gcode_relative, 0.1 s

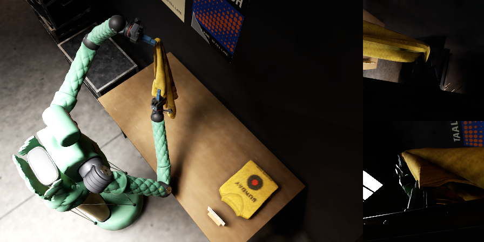R 680 -15 581, 38 24 89, 85 29 -44, 4. L 709 16 976, 45 -86 -25, 0 -28 96, 5. Base. Camera 194 -911 2184, 26 36 -90, 78 -62 -3

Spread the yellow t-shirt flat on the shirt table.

T1 G91 G1 X-1.0 Y-2.3 Z0.1 A-2.0 B0.5 C0.5 S0.0
T2 G91 G1 X0.1 Y2.1 Z-0.9 A0.0 B1.0 C0.0 S0.0
